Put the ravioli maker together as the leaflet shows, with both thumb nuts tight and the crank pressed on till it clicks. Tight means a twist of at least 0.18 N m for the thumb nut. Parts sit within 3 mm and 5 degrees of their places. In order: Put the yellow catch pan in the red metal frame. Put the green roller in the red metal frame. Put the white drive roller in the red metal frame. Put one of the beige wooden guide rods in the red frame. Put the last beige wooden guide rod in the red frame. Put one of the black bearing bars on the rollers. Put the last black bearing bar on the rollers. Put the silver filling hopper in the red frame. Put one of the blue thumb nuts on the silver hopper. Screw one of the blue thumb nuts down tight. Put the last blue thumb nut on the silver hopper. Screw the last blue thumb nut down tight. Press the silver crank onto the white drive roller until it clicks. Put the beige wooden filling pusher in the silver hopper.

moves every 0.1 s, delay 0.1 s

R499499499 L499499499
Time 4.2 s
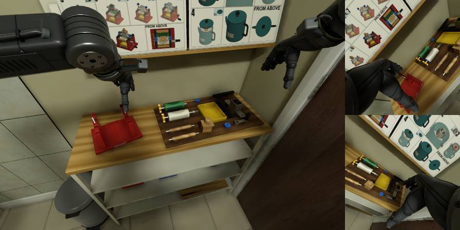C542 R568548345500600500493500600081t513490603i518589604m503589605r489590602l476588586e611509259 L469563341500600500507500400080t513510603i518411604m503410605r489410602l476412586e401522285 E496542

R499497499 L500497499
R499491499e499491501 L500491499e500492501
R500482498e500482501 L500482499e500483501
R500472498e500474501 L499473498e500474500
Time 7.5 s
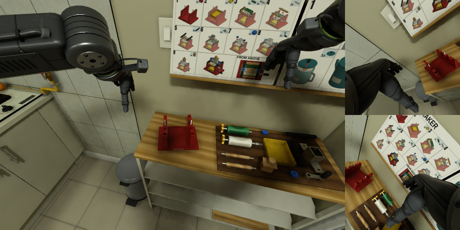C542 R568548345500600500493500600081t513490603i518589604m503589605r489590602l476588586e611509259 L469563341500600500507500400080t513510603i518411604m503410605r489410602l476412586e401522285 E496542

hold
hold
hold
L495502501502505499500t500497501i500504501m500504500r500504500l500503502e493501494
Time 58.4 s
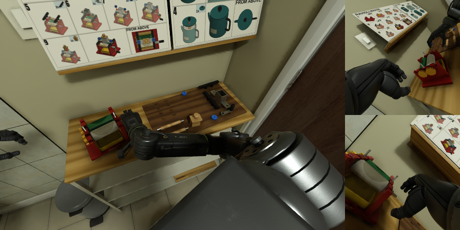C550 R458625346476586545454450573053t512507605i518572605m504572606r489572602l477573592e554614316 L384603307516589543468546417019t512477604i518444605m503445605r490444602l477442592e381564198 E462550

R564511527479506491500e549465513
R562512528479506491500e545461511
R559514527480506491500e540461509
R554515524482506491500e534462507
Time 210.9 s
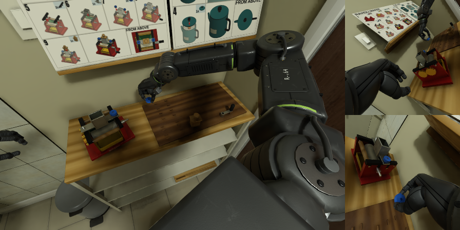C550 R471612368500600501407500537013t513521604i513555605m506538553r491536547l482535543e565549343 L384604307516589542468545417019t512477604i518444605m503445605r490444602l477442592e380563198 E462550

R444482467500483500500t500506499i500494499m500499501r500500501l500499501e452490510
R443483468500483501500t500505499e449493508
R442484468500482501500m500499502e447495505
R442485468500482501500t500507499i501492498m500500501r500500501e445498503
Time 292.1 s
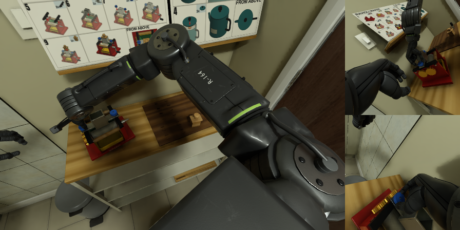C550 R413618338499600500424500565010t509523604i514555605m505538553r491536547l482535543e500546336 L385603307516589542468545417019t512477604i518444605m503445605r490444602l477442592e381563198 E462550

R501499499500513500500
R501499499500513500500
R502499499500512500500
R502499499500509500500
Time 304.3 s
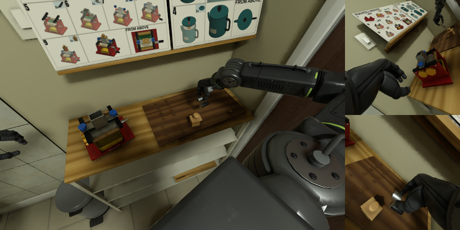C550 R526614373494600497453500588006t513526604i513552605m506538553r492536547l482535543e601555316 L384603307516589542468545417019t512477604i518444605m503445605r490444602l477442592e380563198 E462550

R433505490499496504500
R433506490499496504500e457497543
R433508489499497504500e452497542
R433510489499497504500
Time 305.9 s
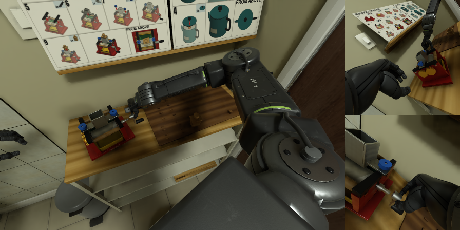C550 R456631363483598491442498581006t513526604i513552605m506538553r492536547l482535543e549562346 L385603307516589542468545417019t512477604i518444605m503445605r490444602l477442592e381563198 E462550

hold
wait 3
R502500499
hold
R502500500
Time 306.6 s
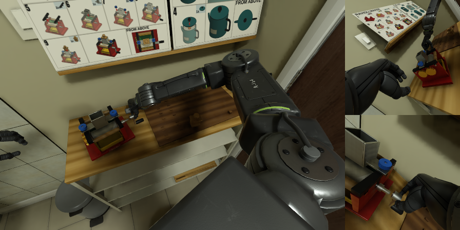C550 R456631363483598491442498581006t513526604i513552605m506538553r492536547l482535543e549562346 L385604307516589542468545417019t512477604i518444605m503445605r490444602l477442592e381563198 E462550

hold
hold
R501499499
hold
hold
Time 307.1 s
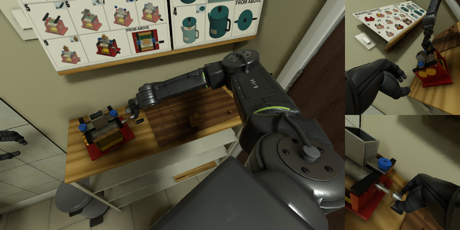C550 R456632363483598491442498581006t513526604i513552605m506538553r492536547l482535543e549562346 L385604307516589542468545417019t512477604i518444605m503445605r490444602l477442592e381563198 E462550

R499499498503499497500
R498499496505499495500
R497499496505499494500
R498499497504499496500
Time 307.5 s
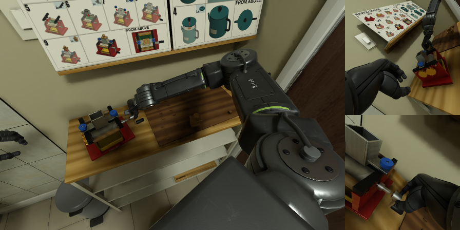C550 R456631363486599494441497581006t513526604i513552605m506538553r492536547l482535543e548562346 L385604307516589542468545417019t512477604i518444605m503445605r490444602l477442592e381563198 E462550

hold
R501499499501500499500
R501499499
hold
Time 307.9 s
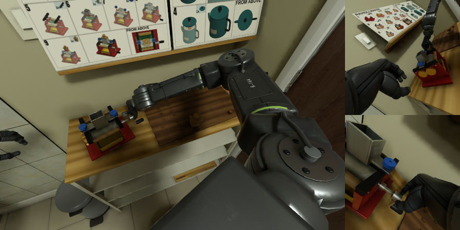C550 R456631362489599496441496580006t513526604i513552605m506538553r492536547l482535543e546562347 L385604307516589542468545417019t512477604i518444605m503445605r490444602l477442592e381563198 E462550

hold
hold
R499500498501500499500
R497500497
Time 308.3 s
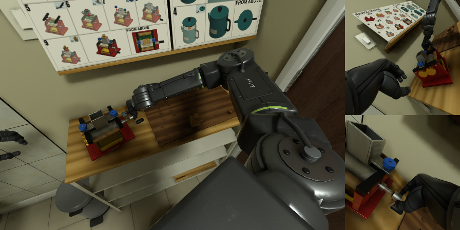C550 R456631362490599496441497581006t513526604i513552605m506538553r492536547l482535543e546562347 L385604307516589542468545417019t512477604i518444605m503445605r490444602l477442592e381563198 E462550

R496500495501500498500
R495499495
R495499495501500499500
R495499495
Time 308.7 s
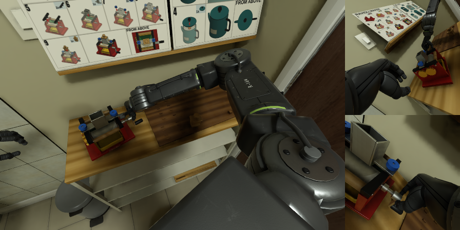C550 R454632361491600497441497580006t513526604i513552605m506538553r492536547l482535543e544562347 L385604307516589542468545417019t512477604i518444605m503445605r490444602l477442592e381563198 E462550

R496500495
R495499495
R495499494
R495499494
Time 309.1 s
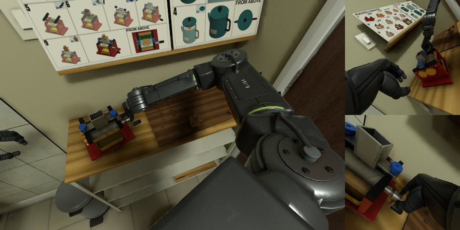C550 R452632360492600498441497581006t513526604i513552605m506538553r492536547l482535543e542563347 L385604307516589542468545417019t512477604i518444605m503445605r490444602l477442592e381563198 E462550

R495500494
R495500495
R495499496
R496499496
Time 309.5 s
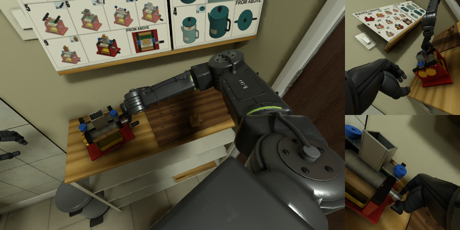C550 R450632358492600498441497581006t512526604i513552605m506538553r492536547l482535543e539563347 L385604307516589542468545417019t512477604i518444605m503445605r490444602l477442592e381563198 E462550

hold
hold
R501499499
Rt503511497
hold
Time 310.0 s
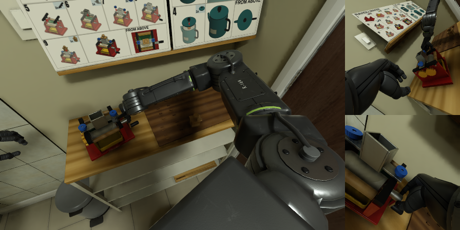C550 R450632358492600498441497581006t512526604i513552605m506538553r492536547l482535543e539563347 L384604307516589542468545417019t512477604i518444605m503445605r490444602l477442592e380563198 E462550

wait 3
Rt503514496i502485495
Rt504521492i504479491
R499500497i504478491
R498500497t504522492
R497500496
R496499496
hold
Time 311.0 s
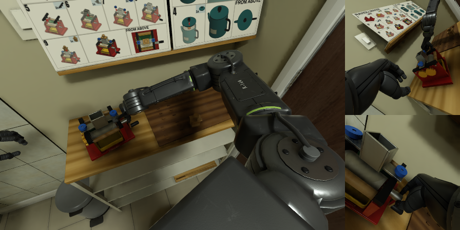C550 R449632358492600498441497581006t512526604i513552605m506538553r492536547l482535543e538563347 L384604307516589542468545417019t512477604i518444605m503445605r490444602l477442592e380563198 E462550

hold
hold
hold
R500500498
R502499499
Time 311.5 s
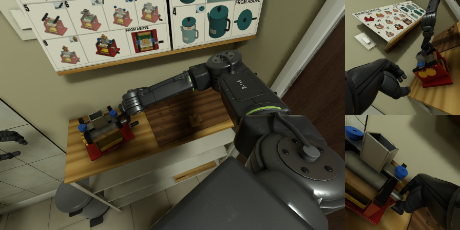C550 R449632357492600498441497581006t511526604i513552605m506538553r492536547l482535543e538564347 L384604307516589542468545417019t512477604i518444605m503445605r490444602l477442592e380563198 E462550

R504499501
R505499502
R506499503
R507499503
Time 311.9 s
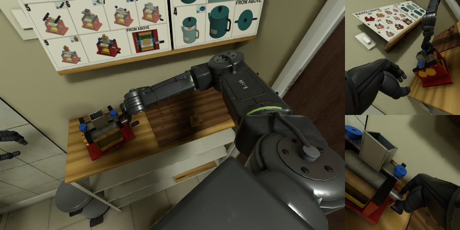C550 R451632358492600498441497580006t513526604i514552606m506538553r492536547l482535543e540563347 L385604307516589543468545417019t512477604i518444605m503445605r490444602l477442592e381563198 E462550

hold
R504499502
hold
hold
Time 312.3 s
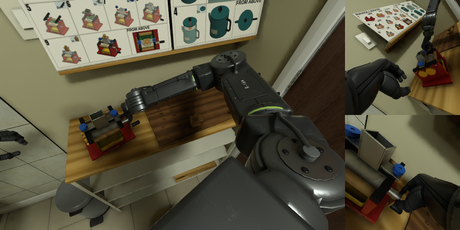C550 R452632359492600498440497580005t515526604i514552606m506538553r492536547l482535543e541563347 L385604307516589543468546417019t512477604i518444605m503445605r490444602l477442592e381563198 E462550

R501500500
R499500498
R497500497
R496499496
R496499497
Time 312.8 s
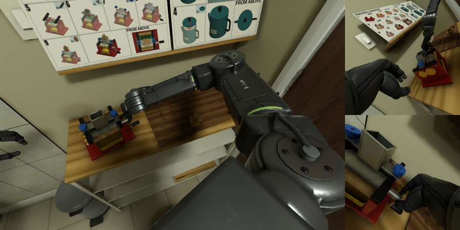C550 R451632358492600498441497580005t514527604i514552606m506538553r492536547l482535543e540564347 L385604307516589543468545417019t512477604i518444605m503445605r490444602l477442592e381563198 E462550

hold
hold
hold
Rt503516494i502483493
Rt501506498i501494498
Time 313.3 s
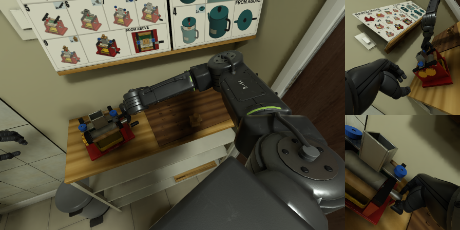C550 R450632358492600498441497581006t512526604i513552605m506538553r492536547l482535543e539564347 L385604307516589542468545417019t512477604i518444605m503445605r490444602l477442592e381563198 E462550

Rt500499500i501500500
R500499498i501501500
Rt501499500i500502500
Rt501498500i500502500
Rt501495500i500505500m500500501r500499501l500500501
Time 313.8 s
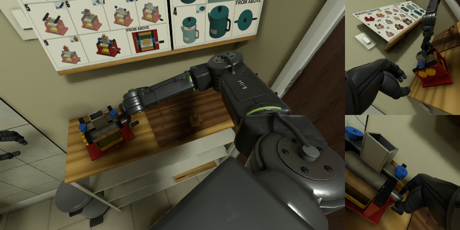C550 R449632358492600498441497580009t512524604i513555606m506538553r492536547l482535543e539564347 L385604307516589542468545417019t512477604i518444605m503445605r490444602l477442592e381563198 E462550

Rt500490500i500510500m500499505r500500503l500500502
Rt500489500i500511500m500500505r500499503l500498504
Ri499507500m500500505r500498506l501497504
Rt500496500m500500505l501499504
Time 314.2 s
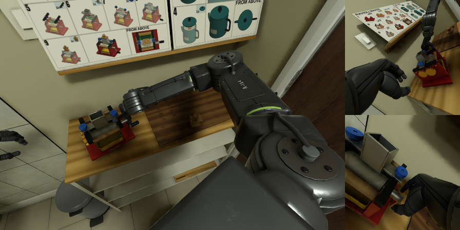C550 R449632358492600498441497580024t513514604i513565606m506537558r492536550l482534546e539564347 L385604307516589542468545417019t512477604i518444605m503445605r490444602l477442592e381563198 E462550

Rt500499500r500500503l501500503
Rr500500502
Rl500500501
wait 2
R501497500
R502487500
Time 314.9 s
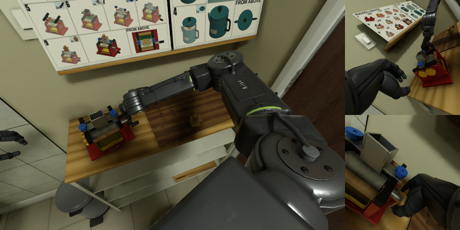C550 R449632358492600498441497580027t513512604i513566606m506537562r492534555l482533550e539564347 L385604307516589542468545417019t512477604i518444605m503445605r490444602l477442592e381563198 E462550

R504475500
R513471500500504500500
R525476501500508499500e519487500
R542482503499514499500e530489498
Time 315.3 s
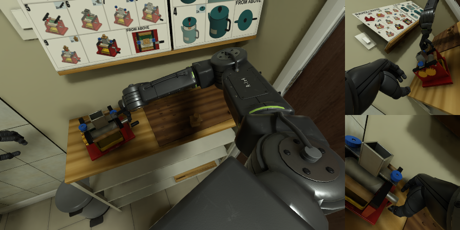C550 R451625358492600498442496581027t513512604i513566606m506537562r492534555l482533550e541561347 L385604307516589542468545417019t512477604i518444605m503445605r490444602l477442592e381563198 E462550

R556487506499518498500e540490496
R566490506499522498500e546492493
R570492505499523497500
R571493504499524497500
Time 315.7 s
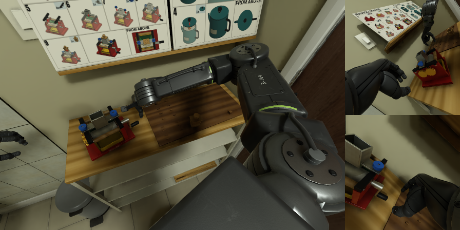C550 R467620360492600499458498591027t513512604i513566606m506537562r492534555l482533550e554557346 L385603307516589542468545417019t512477604i518444605m503445605r490444602l477442592e381563198 E462550

R572494504499524497500
R572496506499524497500
R572498507499524497500
R571500506499524497500e543494476
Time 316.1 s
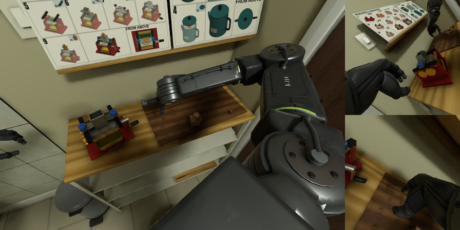C550 R491617362495600500484499599027t513512604i513566606m506537562r492534555l482533550e572556340 L384603307516589542468545417019t512477604i518444605m503445605r490444602l477442592e380563198 E462550

R569501506499524497500e537487476 Le500499502
R563502505499522497500e531484478 Le500499501
R557505503499520497500e526488479 Le500500500
R544510502500515498500e519496484
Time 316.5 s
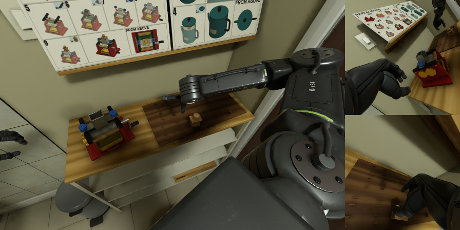C550 R516618364497600500514500599027t513512604i513566606m506537562r492534555l482533550e588553330 L384604307516589542468545417019t512477604i518444605m503445605r490444602l477442592e380564198 E462550

R530513501500510498500e511502490
R517512500500506499500
R509508500
hold
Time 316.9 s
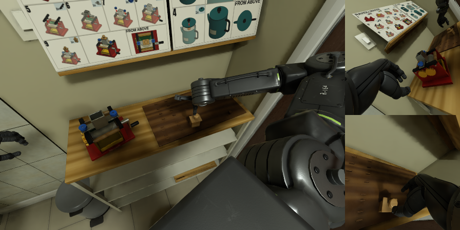C550 R525622365499600500525500597027t513512604i513566606m506537562r492534555l482533550e591554327 L384604307516589542468545417019t512477604i518444605m503445605r490444602l477442592e380564198 E462550

hold
hold
R501508498500500499500
R502516498
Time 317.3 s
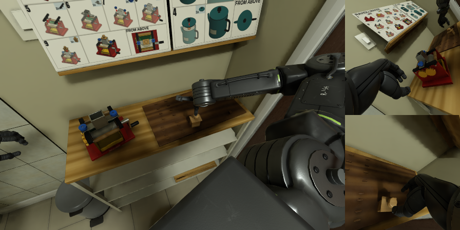C550 R527623365499600500526500596027t513512604i513566606m506537562r492534555l482533550e591554327 L384604307516589542468545417019t512477604i518444605m503445605r490444602l477442592e380564198 E462550

R502521498500500499500e492503507
R501521498e493505506 Le500502502
R501517499e494506505
R501513499e495504504
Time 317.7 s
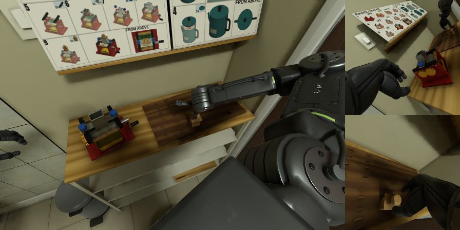C550 R527630365500600500526500596027t513512604i513566606m506537562r492534555l482533550e589555329 L384603307516589542468545417019t512477604i518444605m503445605r490444602l477442592e380564198 E462550

R500507499
R500503499
hold
hold
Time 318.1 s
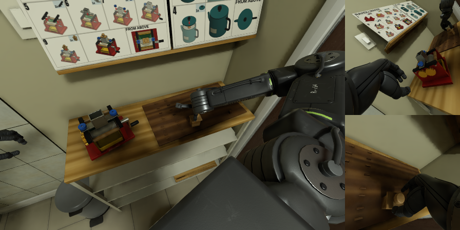C550 R527632365500600500526500596027t513512604i513566606m506537562r492534555l482533550e588555329 L384603307516589542468545417019t512477604i518444605m503445605r490444602l477442592e380563198 E462550

hold
Rt500505500i500494499
hold
Rt500505500i500494500
Rt500504500i500496500
Rt500504500i500496500
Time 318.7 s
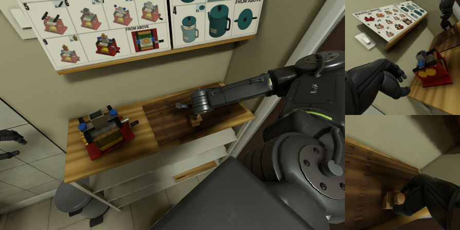C550 R527632365500600500526500596020t513516604i513561605m506537562r492534555l482533550e588555329 L384603307516589542468545417019t512477604i518444605m503445605r490444602l477442592e380563198 E462550

Rt500504500i500495500
Rt500504500i500496500
Rt499504500i500495500
Rt500501500i500499500
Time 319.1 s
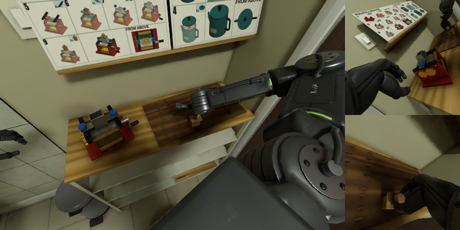C550 R527632365500600500526500596013t513521605i513556605m506537562r492534555l482533550e588555329 L384603307516589542468545417019t512477604i518444605m503445605r490444602l477442592e380563198 E462550

Rt500506498i501493498
Rt501511497i502488496m500500497r500500498l500500498
Rt501515496i502485495
Rr500500498l501500498
Rt501515496m500500497r500500498l501500498
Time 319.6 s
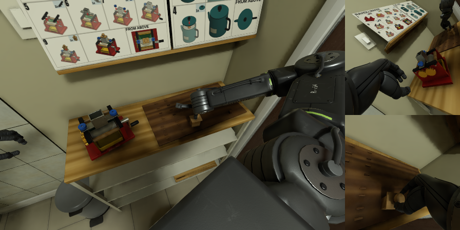C550 R527632365500600500526500596011t513522604i513554605m506537559r492534553l482533548e588555329 L384603307516589542468545417019t512477604i518444605m503445605r490444602l477442592e380563198 E462550

R500494499r500500498
R499484499m500500497r500500498l500500498
R492476498500499500500
R479474495500498500500m500500498r500500498l500500498e487486511
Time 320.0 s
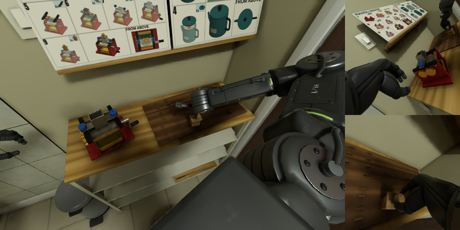C550 R527630365500600500526500596011t513522604i513554605m506537557r492534551l483533546e589555329 L384603307516589542468545417019t512477604i518444605m503445605r490444602l477442592e380563198 E462550

R467473493500496500500e471473522 Le499497502
R454471492500495500500m500500498r500500498l500501498e456461529
R447470492501494499500e447458529
R443470490500494499500e441460526
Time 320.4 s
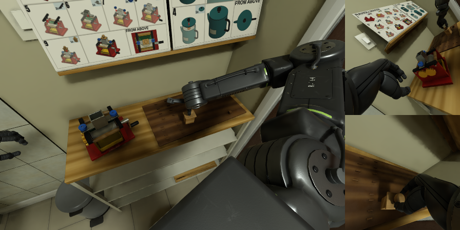C550 R517622363500600500523500597011t513522604i513554605m506537555r492534549l482533544e582548334 L384604307516589542468545417019t512477604i518444605m503445605r490444602l477442592e380563198 E462550

R441472488500494500500m500501499r500501499l500501499e440465520
R440472487500494501500e441469515
R440472486500493501500e440468509
R439472486499493500500e437462502
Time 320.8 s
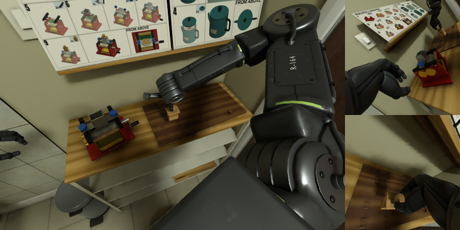C550 R497612360501600500516499599011t513522604i513554605m506538553r492535548l482535543e562536342 L385604307516589542468545417019t512477604i518444605m503445605r490444602l477442592e380563198 E462550

R439472487500493500500t502515496r499501499e437463496
R438473487500493500500e437463490
R437473488500493501500e440470487
R437474488500493501500e445479486
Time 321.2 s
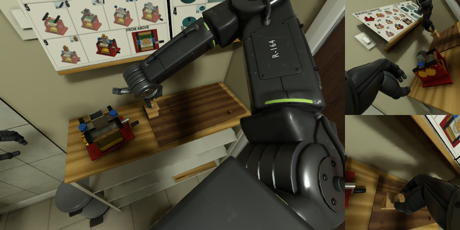C550 R476603355501600500508500600011t513522604i513554605m506538553r491535547l482535543e541523341 L385604307516589542468545417019t512477604i518444605m503445605r490444602l477442592e381563198 E462550

R437475489500493501500e449488487
R437475489500493501500e449487482
R437476489500493501500e449489479
R436478488500493501500e450495479
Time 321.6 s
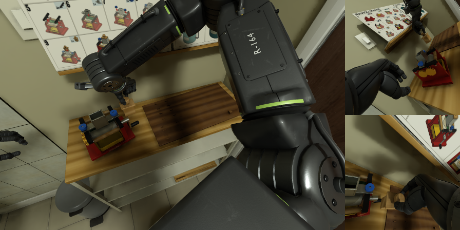C550 R455595352501600500500500600011t513522604i513554605m506538553r491535547l482535543e522517336 L385604307516589542468545417019t512477604i518444605m503445605r490444602l477442592e381563198 E462550

R439483489500493501500e453504481
R445490491500493501500
R457498494500495501500
R473507497
